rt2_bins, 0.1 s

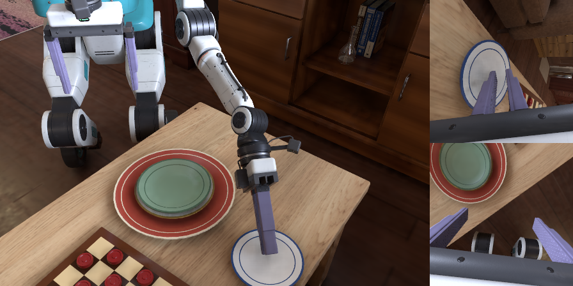R 435 71 678, 0 0 -100, 0 -100 0, 128. L 729 385 469, 82 4 -58, 58 3 82, 18. Camera 1153 229 1115, -75 9 -65, 11 99 1

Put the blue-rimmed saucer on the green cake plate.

0 128 128 128 128 128 128 0 128 128 127 128 128 128 219
